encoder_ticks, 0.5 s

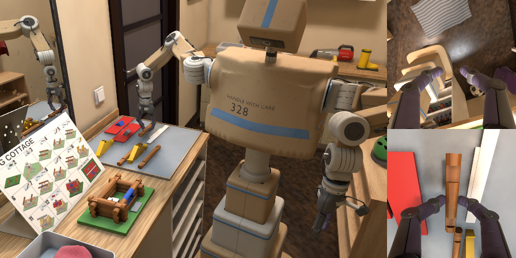R joints 78 139 -123 99 -48 3 -48, -92 -620 51, 0 -1 -100, -12 99 -1, 16, tips 0 -16 145, 0 16 146. L joints 119 39 -119 111 -72 17 -35, 372 289 207, 0 0 -100, 97 -25 0, 29, tips 0 23 146, 0 -22 147. Torso joints 524. Base. Camera 1085 265 841, -78 -40 -48, -47 88 3
2937,3629,654,3179,1503,2083,1503,16,0,-16,145,0,16,146,3405,2488,692,3311,1224,2236,1645,29,0,23,146,0,-22,147,524,0,0,2048

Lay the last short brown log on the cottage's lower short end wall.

2873,3632,733,3243,1479,2098,1502,1,0,-3,140,0,-3,138,3405,2488,692,3310,1224,2237,1644,29,0,23,146,0,-22,147,524,0,0,2048
